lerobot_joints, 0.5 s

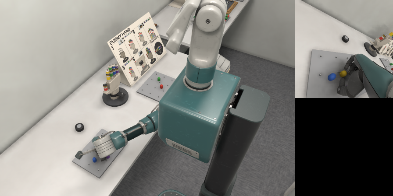R joints 22 4 -65 90 -16 -101 97, 429 63 776, 0 0 -100, 80 -60 0, 17, tips 17 24 106, 17 70 108, 6 44 74, -10 40 66, -21 39 59. Torso joints 776. Base. Camera -84 516 1809, 35 -61 -71, -87 -50 0
{"j1.pos": 21.6, "j2.pos": 4.3, "j3.pos": -65.2, "j4.pos": 89.6, "j5.pos": -15.7, "j6.pos": -101.2, "j7.pos": 97.0, "grip.pos": 18, "thumb_x.pos": 16.6, "thumb_y.pos": 24.3, "thumb_z.pos": 106.4, "index_x.pos": 17.4, "index_y.pos": 69.5, "index_z.pos": 107.6, "middle_x.pos": 6.2, "middle_y.pos": 43.6, "middle_z.pos": 74.0, "ring_x.pos": -9.9, "ring_y.pos": 39.9, "ring_z.pos": 65.9, "little_x.pos": -21.3, "little_y.pos": 38.9, "little_z.pos": 59.2, "t1.pos": 776.1, "forward.pos": 0.0, "left.pos": 0.0, "turn_left.pos": 0.0}

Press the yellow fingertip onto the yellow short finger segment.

{"j1.pos": 21.4, "j2.pos": 4.4, "j3.pos": -65.2, "j4.pos": 89.2, "j5.pos": -15.8, "j6.pos": -100.5, "j7.pos": 97.1, "grip.pos": 18, "thumb_x.pos": 16.5, "thumb_y.pos": 24.3, "thumb_z.pos": 106.4, "index_x.pos": 17.1, "index_y.pos": 70.2, "index_z.pos": 107.4, "middle_x.pos": 6.2, "middle_y.pos": 43.6, "middle_z.pos": 73.7, "ring_x.pos": -10.0, "ring_y.pos": 39.9, "ring_z.pos": 66.0, "little_x.pos": -21.1, "little_y.pos": 38.9, "little_z.pos": 59.4, "t1.pos": 776.0, "forward.pos": 0.1, "left.pos": -0.1, "turn_left.pos": 0.0}
